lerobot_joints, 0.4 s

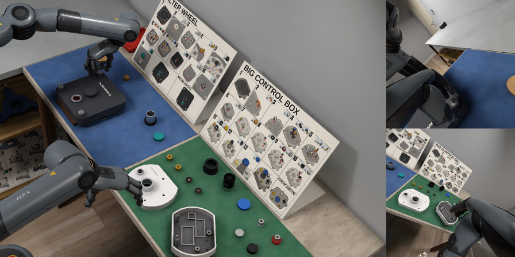R joints 77 120 -63 120 -78 60 -156, 465 -317 1096, 0 0 -100, 100 0 0, 96, tips 17 -13 122, 29 106 123, 6 107 125, -18 107 121. L joints 89 51 -96 51 119 -115 -165, 591 369 937, 0 0 -100, 100 -3 0, 30, tips 17 -23 123, 26 -70 124, 6 -70 124, -13 -40 66. Torso joints 599. Base. Camera 290 -1117 2180, 30 64 -71, 93 -35 8
{"right_j1.pos": 76.5, "right_j2.pos": 120.2, "right_j3.pos": -62.7, "right_j4.pos": 120.2, "right_j5.pos": -78.2, "right_j6.pos": 60.5, "right_j7.pos": -155.7, "right_grip.pos": 100, "right_thumb_x.pos": 16.8, "right_thumb_y.pos": -12.6, "right_thumb_z.pos": 122.0, "right_index_x.pos": 29.1, "right_index_y.pos": 106.0, "right_index_z.pos": 123.5, "right_middle_x.pos": 5.6, "right_middle_y.pos": 106.9, "right_middle_z.pos": 124.6, "right_ring_x.pos": -18.0, "right_ring_y.pos": 106.8, "right_ring_z.pos": 121.1, "left_j1.pos": 88.8, "left_j2.pos": 50.9, "left_j3.pos": -95.9, "left_j4.pos": 51.0, "left_j5.pos": 118.9, "left_j6.pos": -115.3, "left_j7.pos": -165.5, "left_grip.pos": 31, "left_thumb_x.pos": 17.0, "left_thumb_y.pos": -23.5, "left_thumb_z.pos": 123.3, "left_index_x.pos": 25.7, "left_index_y.pos": -70.4, "left_index_z.pos": 124.2, "left_middle_x.pos": 5.6, "left_middle_y.pos": -70.0, "left_middle_z.pos": 123.9, "left_ring_x.pos": -13.1, "left_ring_y.pos": -40.1, "left_ring_z.pos": 66.4, "t1.pos": 598.8, "forward.pos": 0.0, "left.pos": 0.0, "turn_left.pos": 0.0}

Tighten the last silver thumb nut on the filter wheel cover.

{"right_j1.pos": 76.7, "right_j2.pos": 120.2, "right_j3.pos": -62.5, "right_j4.pos": 120.1, "right_j5.pos": -78.0, "right_j6.pos": 60.8, "right_j7.pos": -155.8, "right_grip.pos": 100, "right_thumb_x.pos": 16.8, "right_thumb_y.pos": -12.6, "right_thumb_z.pos": 122.0, "right_index_x.pos": 29.1, "right_index_y.pos": 105.9, "right_index_z.pos": 123.5, "right_middle_x.pos": 5.6, "right_middle_y.pos": 106.9, "right_middle_z.pos": 124.6, "right_ring_x.pos": -18.0, "right_ring_y.pos": 106.8, "right_ring_z.pos": 121.1, "left_j1.pos": 88.0, "left_j2.pos": 51.0, "left_j3.pos": -95.8, "left_j4.pos": 42.0, "left_j5.pos": 131.7, "left_j6.pos": -113.0, "left_j7.pos": -144.7, "left_grip.pos": 32, "left_thumb_x.pos": 17.1, "left_thumb_y.pos": -23.2, "left_thumb_z.pos": 123.3, "left_index_x.pos": 25.3, "left_index_y.pos": -70.8, "left_index_z.pos": 124.3, "left_middle_x.pos": 5.6, "left_middle_y.pos": -69.9, "left_middle_z.pos": 123.9, "left_ring_x.pos": -13.1, "left_ring_y.pos": -40.1, "left_ring_z.pos": 66.6, "t1.pos": 596.7, "forward.pos": 0.0, "left.pos": 0.0, "turn_left.pos": 0.0}
